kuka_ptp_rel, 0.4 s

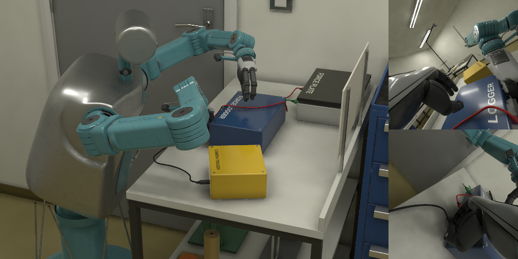R joints 131 27 -91 131 78 -58 34, 433 23 21, 17 -5 -98, 26 97 0, 1, tips 19 35 106, 19 56 107, 7 45 62. L joints 125 56 -84 109 131 -41 -26, 552 80 142, 8 -50 -86, -28 82 -50, 24, tips 15 -27 124, 21 -66 125, 4 -66 125. Torso joints 70. Base. Camera 635 -1797 929, -12 89 -43, 99 13 -2

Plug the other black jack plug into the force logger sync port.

R: PTP_REL {A1 0.15, A2 -0.07, A3 0.17, A4 0.43, A5 -0.05, A6 -0.20, A7 0.56}
R: GRIP(0.0)
R: SET_thumb({thumb_x -0.1, thumb_y -3.5, thumb_z 2.3})
R: SET_index({index_x -0.5, index_y 3.1, index_z 2.8})
